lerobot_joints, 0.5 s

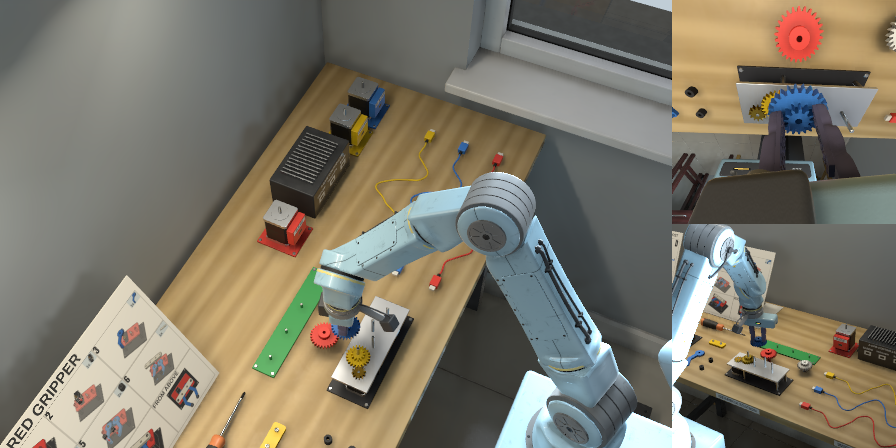R joints 17 30 23 114 -30 45 -9, 516 9 132, 2 0 -100, 26 -97 0, 26. Torso joints 485. Camera 119 715 1603, 29 -51 -81, -89 -45 -4
{"j1.pos": 16.6, "j2.pos": 29.7, "j3.pos": 23.1, "j4.pos": 114.3, "j5.pos": -29.7, "j6.pos": 44.6, "j7.pos": -8.6, "grip.pos": 36, "t1.pos": 484.9}

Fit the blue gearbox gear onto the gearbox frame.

{"j1.pos": 17.0, "j2.pos": 23.9, "j3.pos": 20.3, "j4.pos": 123.1, "j5.pos": -24.4, "j6.pos": 39.7, "j7.pos": 2.4, "grip.pos": 0, "t1.pos": 484.8}
